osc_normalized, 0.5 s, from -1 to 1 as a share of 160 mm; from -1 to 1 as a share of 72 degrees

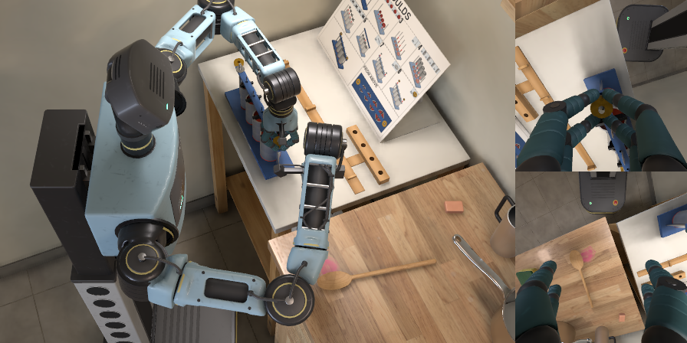R 411 -18 268, 0 0 -100, 0 100 0, 112, tips 19 -66 131, 19 66 131, -19 66 131, -19 -66 131. L 344 224 138, 0 0 -100, -100 -3 0, 3, tips 19 9 130, 19 -10 131, -19 -8 130, -19 10 131. Base. Camera 277 -747 1550, 1 53 -85, 100 -1 0

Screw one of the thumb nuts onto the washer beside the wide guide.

[0.000, 0.000, 0.000, 0.000, 0.000, 0.000, -1.00, 0.000, 0.000, 0.000, 0.000, 0.000, 0.000, 0.000, 0.000, 0.000, 0.000, 0.000, 0.000, -0.004, -0.003, 0.001, -0.002, -0.001, -0.496, 1.00, -0.004, -0.015, -0.006, 0.000, 0.022, -0.007, 0.000, 0.021, -0.007, 0.000, -0.012, -0.008, 0.000, 0.000, 0.000]
